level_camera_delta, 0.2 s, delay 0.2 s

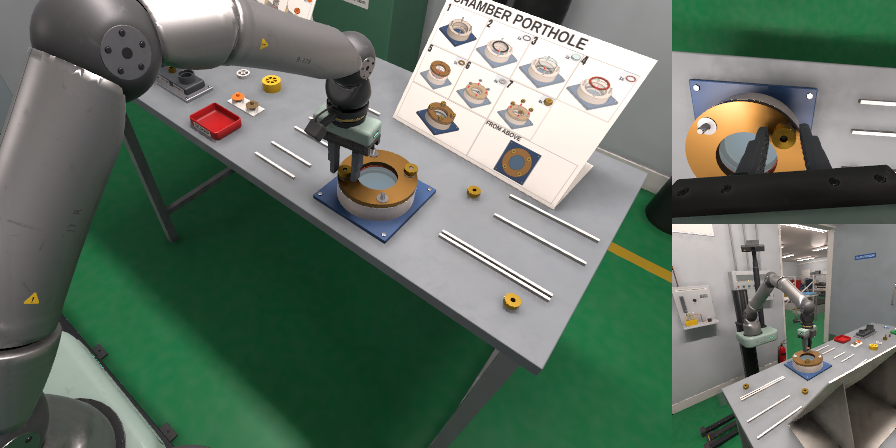R 29 547 603, 1 100 0, -86 0 52, 34. Base. Camera 621, 2 76 65, 100 -2 0

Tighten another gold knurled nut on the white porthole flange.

R500500501500401500500 B500500500
